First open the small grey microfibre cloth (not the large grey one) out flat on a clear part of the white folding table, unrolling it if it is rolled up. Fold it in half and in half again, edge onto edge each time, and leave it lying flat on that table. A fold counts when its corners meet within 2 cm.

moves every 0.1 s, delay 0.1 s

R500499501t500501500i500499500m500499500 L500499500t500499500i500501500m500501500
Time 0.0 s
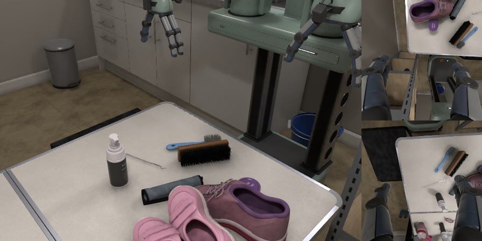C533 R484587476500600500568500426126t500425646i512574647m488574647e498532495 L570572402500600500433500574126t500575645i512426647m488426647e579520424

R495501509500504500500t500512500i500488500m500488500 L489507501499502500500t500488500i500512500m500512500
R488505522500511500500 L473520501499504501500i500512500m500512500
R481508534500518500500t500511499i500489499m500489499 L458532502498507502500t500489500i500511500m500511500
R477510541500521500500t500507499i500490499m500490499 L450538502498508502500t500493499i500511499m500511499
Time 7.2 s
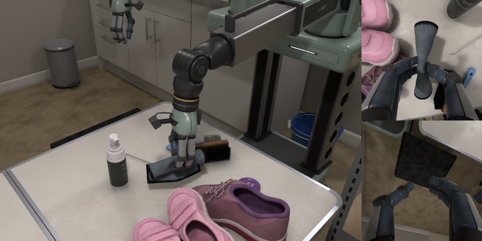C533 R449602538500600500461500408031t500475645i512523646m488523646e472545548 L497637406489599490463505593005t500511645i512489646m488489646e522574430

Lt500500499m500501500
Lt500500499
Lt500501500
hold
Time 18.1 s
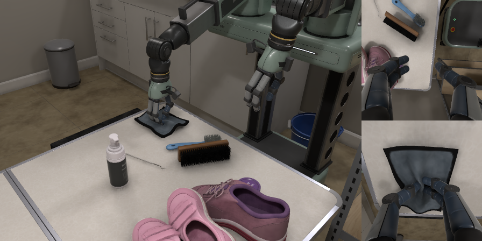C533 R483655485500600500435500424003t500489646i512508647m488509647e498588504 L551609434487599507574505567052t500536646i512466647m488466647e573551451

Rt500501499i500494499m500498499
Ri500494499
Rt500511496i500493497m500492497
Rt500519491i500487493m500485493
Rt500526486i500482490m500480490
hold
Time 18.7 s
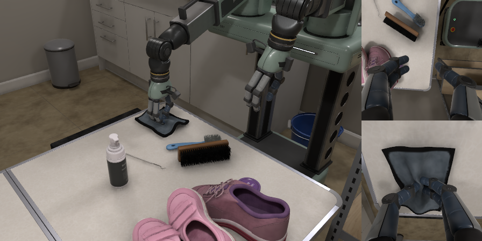C533 R483655485500600500435500424000t500489646i512505647m488506646e498588504 L551609434487599507574505567052t500536646i512466647m488466647e573551451

hold
Rt500524487
hold
R500501500
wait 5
R500500500
R500497500
R499493500500499500500
R498486502500495500500
R497479503500490500500
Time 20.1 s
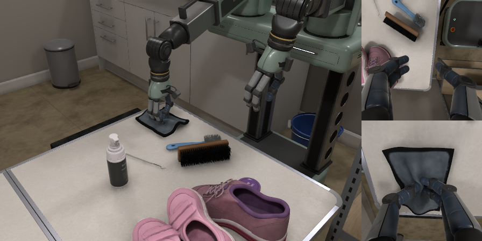C533 R483654485500600500435500424000t500489646i512504647m488505646e498588504 L551609434487599507574505567052t500536646i512466647m488466647e573551451

R496473505500484500500
R495470506500479500500
R495474506500481500500
R496483504500487500500
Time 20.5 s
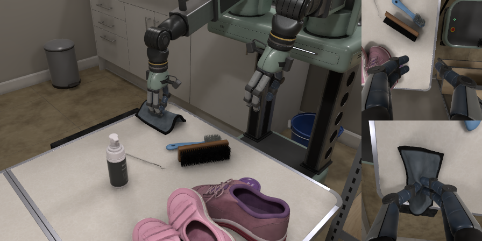C533 R481646486500600500449500414000t500490646i512504647m488505646e497582505 L551609434487599507574505567052t500536646i512466647m488466647e573551451

R498491502
hold
hold
hold
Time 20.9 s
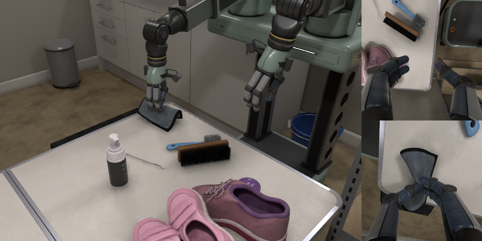C533 R481643487500600500456500410000t500490646i512504647m488505646e497578506 L551609434487599507574505567052t500536646i512466647m488466647e573551451

hold
hold
hold
hold
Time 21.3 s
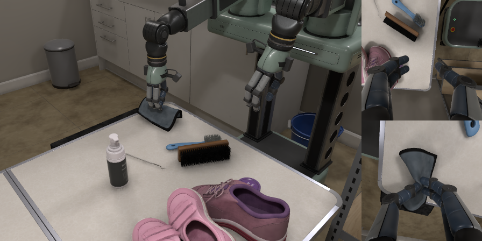C533 R481643487500600500456500410000t500490646i512504647m488505646e497578506 L551609434487599507574505567052t500536646i512466647m488466647e573551451

hold
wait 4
R495497505504494500500
R491495509509488501500
R487493513513482502500
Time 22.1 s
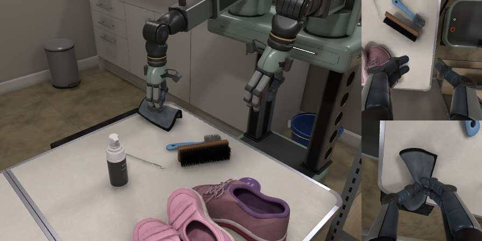C533 R481643487500600501457501410000t500490646i512504647m488505646e496578506 L551609434487599507574505567052t500536646i512466647m488466647e573551451

R486493514514480502500
R485493515515480502500
R485492515515480502500
R485492515515480503500i500483491
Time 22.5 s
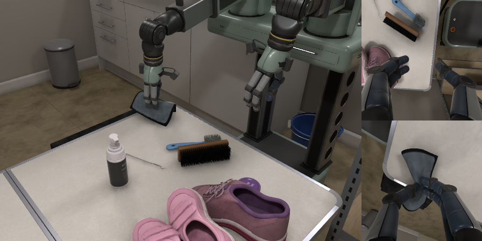C533 R476641492497599515476513404000t500490646i512504647m488505646e494577502 L551609434487599507574505567052t500536646i512466647m488466647e573551451

R486493515515480503500m500483492
R486494516515480502500
R485496516515480502500
R484498518515480502500
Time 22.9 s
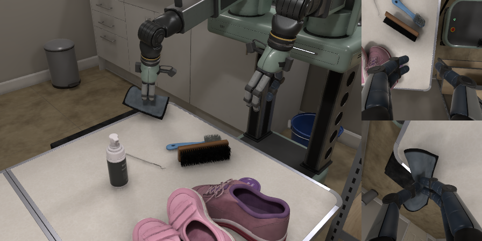C533 R471639497489595529497529404000t500490646i512504646m488504646e494577499 L551609434487599507574505567052t500536646i512466647m488466647e573551451

R483501518515480502500
R482502519515480502500
R482503520515480503500
R482503520514480503500
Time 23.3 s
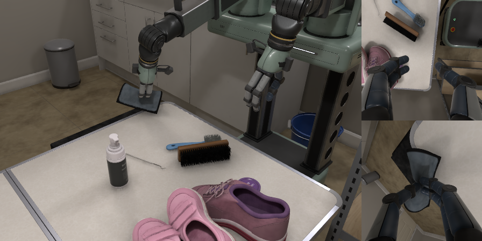C533 R466639503480589540516544412000t500490646i512504646m488504646e494580498 L551609434487599507574505567052t500536646i512466647m488466647e573551451

R482504521514480503500
R482505520515480502500
R483508520515480502500
R484514518514481502500
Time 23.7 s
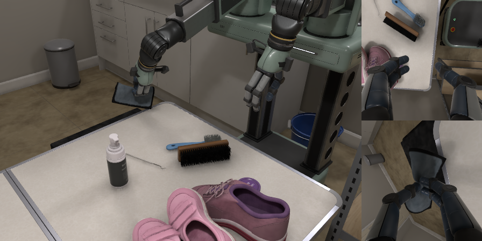C533 R460640510468582548533557425000t500490646i512504646m488504646e495585500 L551609434487599507574505567052t500536646i512466647m488466647e573551451

R487522516513482502500
R494527507511485502500
R502528498508489502500
R513523487505493501500
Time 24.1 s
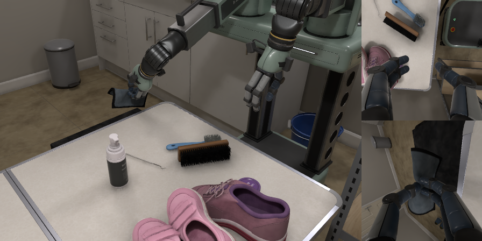C533 R455646515456573552545568442000t500490646i512504646m488504646e497594502 L551609434487599507574505567052t500536646i512466647m488466647e573551451

R521517478
R527509471
R531505467
R533502464
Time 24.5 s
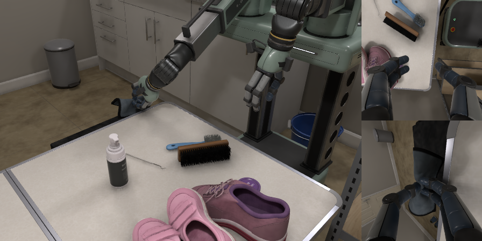C533 R460652510452571552548571448000t500490646i512504646m488503646e503601497 L551609434487599507574505567052t500536646i512466647m488466647e573551451

R535501463
R536500461
R537500460
R538500460
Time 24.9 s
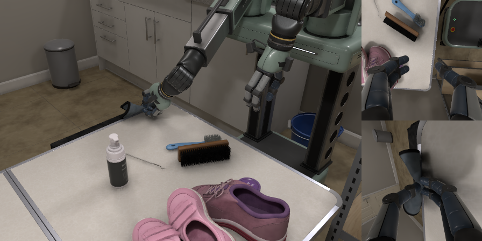C533 R471653498452571552548571448000t500490646i512504646m488503646e511602487 L551609434487599507574505567052t500536646i512466647m488466647e573551451

R536500461
R526499472
R515499484
hold
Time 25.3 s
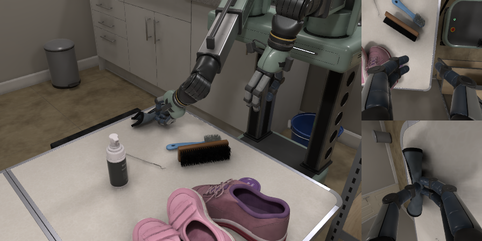C533 R482653486452570552548571448000t500490646i512504646m488503646e520602476 L551609434487599507574505567052t500536646i512466647m488466647e573551451

hold
hold
hold
R500500500494500495500t500520489i500487493m500488494
R500501500488500489500t500503496i500504498m500504499
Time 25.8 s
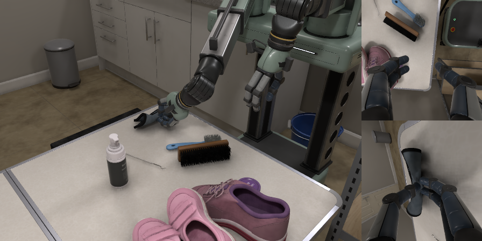C533 R484653484452571552548571448000t500490646i512504646m488503646e521602474 L551609434487599507574505567052t500536646i512466647m488466647e573551451

R500501500483500485500t500483500i500518500m500523501
R500501500482500483500t500477500i500524501m500528501
R501500500481500483500t500475501i500524501m500527501
R500500500481500482500t500487500i500517500m500517500
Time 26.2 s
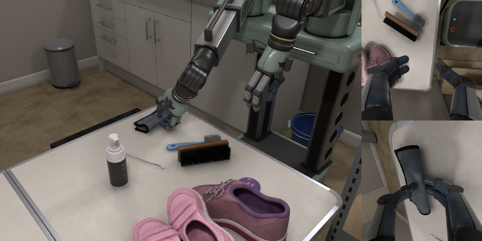C533 R484654484462583541556556439022t500478645i512517646m488518646e517596481 L551609434487599507574505567052t500536646i512466647m488466647e573551451

R501500500480500482500i500515500m500515501
R501500499481500482500i500513501m500514501
R501499499481500482500i500512501m500512501
R500497499482500483500i500509501m500510501
